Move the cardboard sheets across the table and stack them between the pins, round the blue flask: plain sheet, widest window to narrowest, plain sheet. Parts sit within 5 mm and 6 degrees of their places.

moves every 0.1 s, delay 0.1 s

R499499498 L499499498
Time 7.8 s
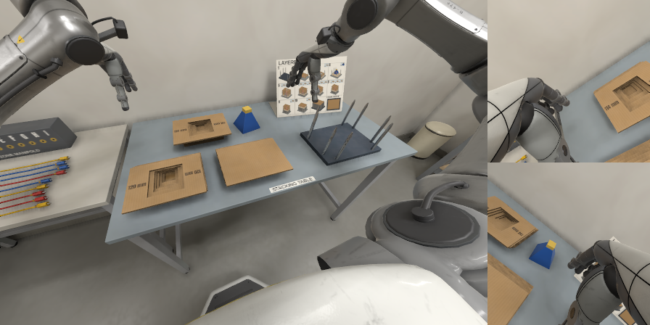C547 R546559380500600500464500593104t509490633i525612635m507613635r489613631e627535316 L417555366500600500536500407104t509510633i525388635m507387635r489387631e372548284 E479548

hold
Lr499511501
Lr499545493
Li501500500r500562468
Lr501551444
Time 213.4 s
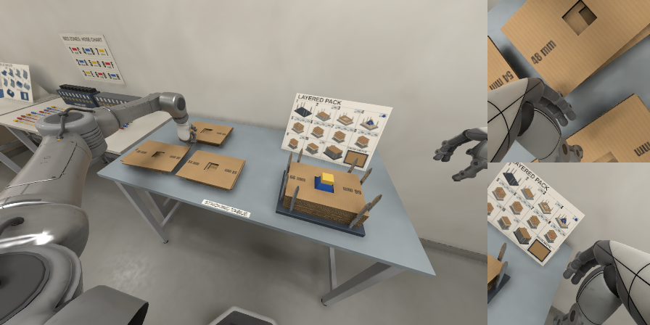C541 R637575329501600508533492594056t513515634i526587635m507587635r489543571e651529213 L434616436525560576519420557038t514477634i526423636m507423636r489457571e396555335 E514541

hold
hold
hold
L502510504t501496500i500504500m500504500
L505520508t501495500i500505500m500506500
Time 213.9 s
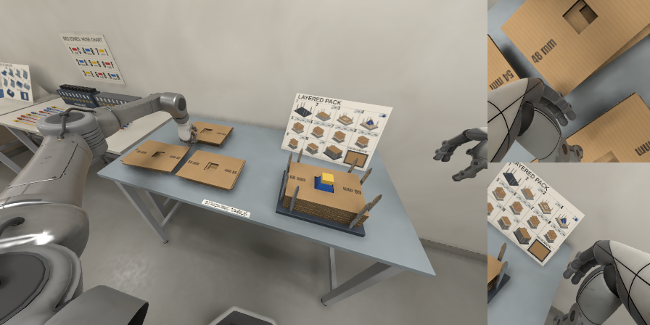C541 R637575329501600508533492594056t513515634i526587635m507587635r489543571e651529214 L434617436525560576519420557038t514477634i526423636m507423636r489457571e396555335 E514541

L506524509t501495500i500505500m500506500
L505520508t501496500i500506500m500506500
L503514507501499500500t501496500i500506500m500506500
L502508506t501496500i500506500m500506500
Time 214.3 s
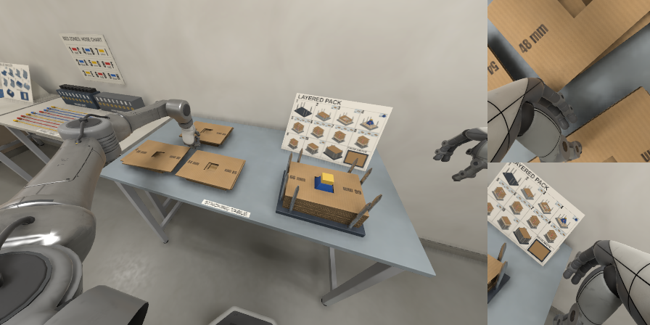C541 R637575329501600508533492594056t513515634i526587635m507587635r489543571e651529213 L436626440525561575519420558025t515471634i526429636m507430636r489457571e402561338 E514541

L501503503t501496500i500506500m500506500
Lt501496500i500506500m500506500
L500499499t501496500i500506500m500506500
Lt500501500i500506500m500506500
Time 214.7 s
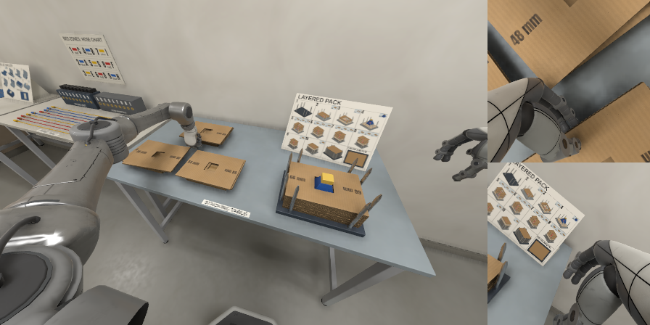C541 R637575329501600508533492594056t513515634i526587635m507587635r489543571e651529213 L437628442525560576519420557013t516466634i526437636m507438636r489457571e405562339 E514541

Lt500501500i500506500m499506500
Lt501493498i499503498m499503498
Lt502482495i498504497m499504496r500500497
Lt503474491i498507496m499507494
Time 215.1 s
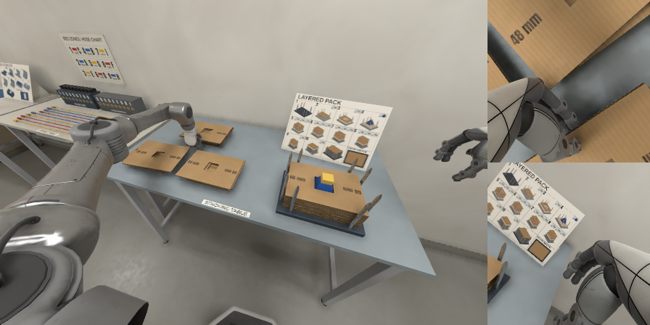C541 R637575329501600508533492594056t513515634i526587635m507587635r489543571e651529213 L437628442524560576519420557008t516467634i526443636m507443636r489457571e405562339 E514541

Lt502477492i498510496m499510495r500500497
Lt502479493m499511495r500500497
Lt501480493r500500497
Lt501479492m500511494r500500497
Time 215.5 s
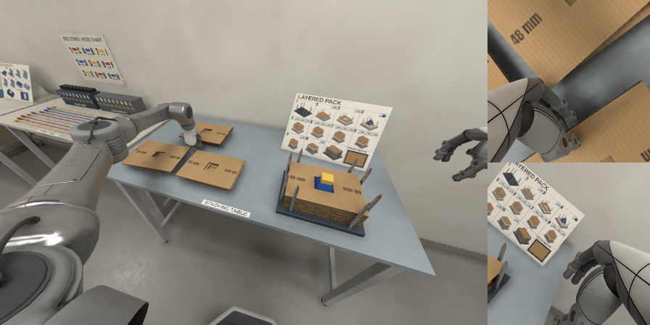C541 R637575329501600508533492594056t513515634i526587635m507587635r489543571e651529214 L437628442525560576519420557005t516463634i526441635m506442635r489457567e405562339 E514541

Lt501479492r500499497
Lt501479492r500499497
Lt501480493r500499497
L499499498t501480493r500499498
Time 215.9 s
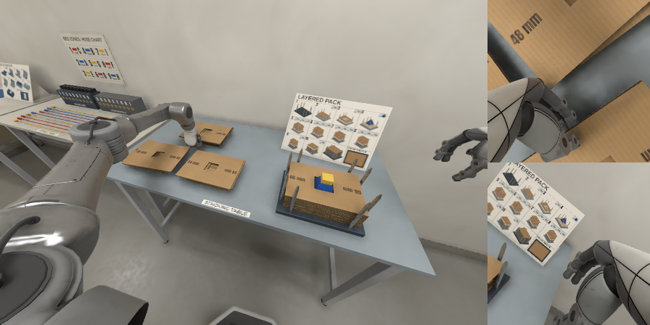C541 R637575329501600508533492594056t513515634i526587635m507587635r489543571e651529214 L437628442525560576518420557005t516463634i526441635m507442635r489456563e405562339 E514541

Lt501480493
Lt501480493r500498499
L499499499t501480493
Lt501480493
L499498496502500499500t501480493
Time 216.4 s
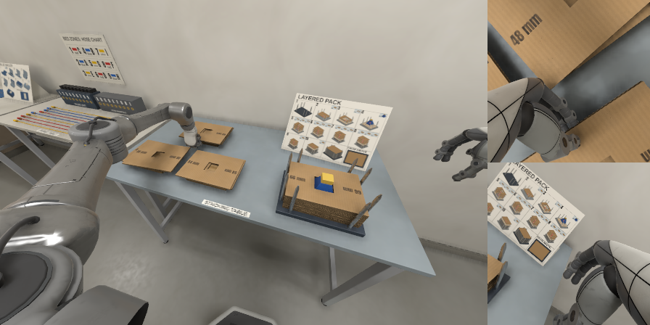C541 R637575329501600508533492594056t513515634i526587635m507587635r489543571e651529214 L437628442525560576518420557005t516463634i526441635m507442635r489453560e405562339 E514541

L497496492506500498500t501480493
L496490491511500496500t500480493
L497481494515500495500t500479493i497510496
L499474498518500494500t501478492i497510496
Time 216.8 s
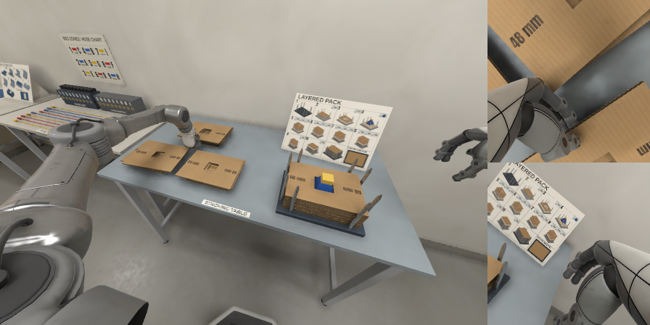C541 R637575329501600508533492594056t513515634i526587635m507587635r489543571e651529213 L436625440526549583515413547004t516463634i526443635m507443634r489453560e397561335 E514541

L501473500518501494500t501478492m499510496e478490486
L502467502517501494500t500478492i498508497m499509497e483489489
L503457504515501495500t500477491m500507497
L506456493511500496500t500476491
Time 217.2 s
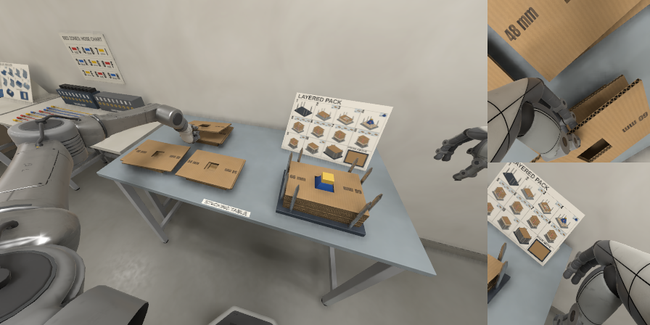C541 R637574329501600508533492594056t513515634i526587635m507587635r489543571e651529214 L437611441530524592508403523002t516463634i525444634m506446634r489453560e387556329 E514541

L511466473507500497500t500476491m500506497
L515477457t500477491m499506498
L517485449t500477491
L518489447501501500500t500477491
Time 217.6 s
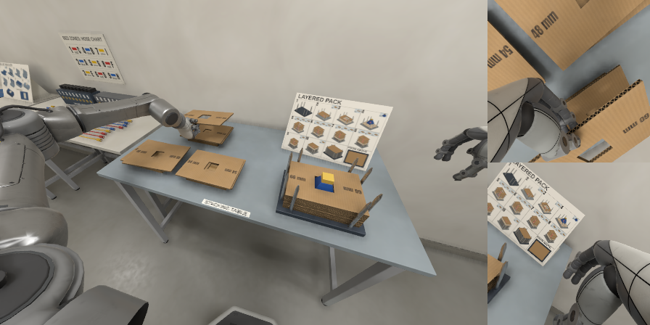C541 R637574329501600508533492594056t513515634i526587635m507587635r489543571e651529214 L442597429530515594504401514002t516463634i525444634m507445634r489453560e379548322 E514541

L518491447t499477491
L518491447t499477491
L518491447t499477491
L520492447t499477491
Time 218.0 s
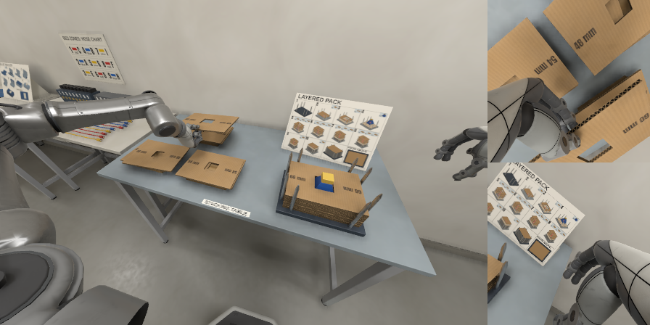C541 R637574329501600508533492594056t513515634i526587635m507587635r489543571e651529214 L449594407531514594504401513002t516463634i525444634m506445634r489453560e372542315 E514541

L522492448500500500500t499477491e498492496
L525492451t499477491e504494503
L530492453501500500500t498477491e510497511
L535493456501500499500t498477491e515503519
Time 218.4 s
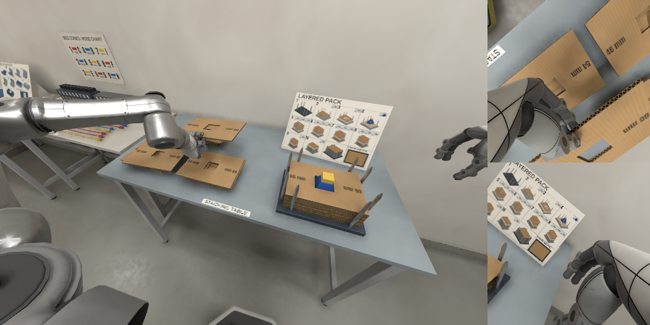C541 R637573329501600508533492594056t513515634i526587635m507587635r489543571e651529214 L459590386531513594504401513002t516463634i525444634m506445634r489453560e371537312 E514541

L538493459502500499500t498477491e523507527
L541493461502499500500t498477491i499507497e533510536
L544493464502499500500t498477491e545511542
L546494467502500500500t498477491e554513543
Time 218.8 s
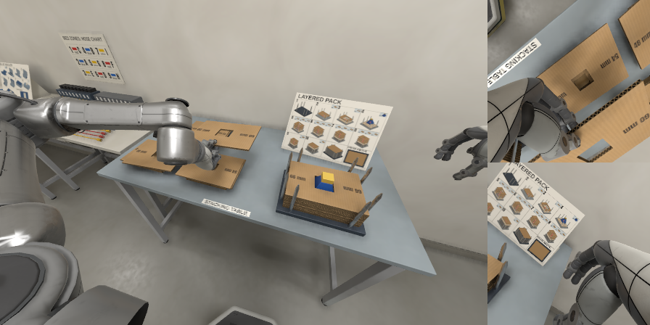C541 R637574329501600508533492594056t513515634i526587635m507587635r489543571e651529214 L475587369531510595503401510002t516463634i525444634m506445634r489453560e380539322 E514541

L548495468502500499500t497477491e562511542
L548496470502499499500t497477491
L549496471502499500500t497477491
L550498473502500500500t497477491m500506497e579506527
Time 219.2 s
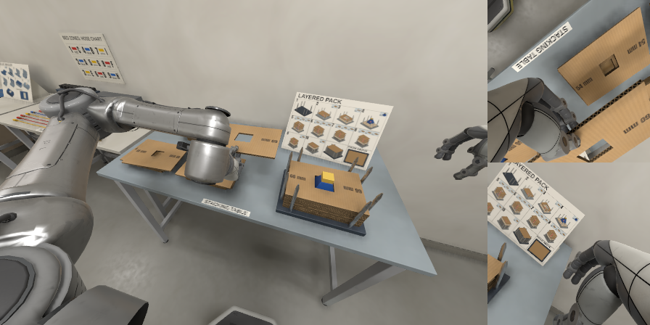C541 R637573329501600508533492594056t513515634i526587635m507587635r489543571e651529214 L495584356530507595503400507002t516463634i525444634m506445634r489453560e404543339 E514541

L551499475t497476491i498506498e578491519
L552500477t497476491e579475510
L551501478t497477491e576465501
L551501479t496477491i499508497e573466493
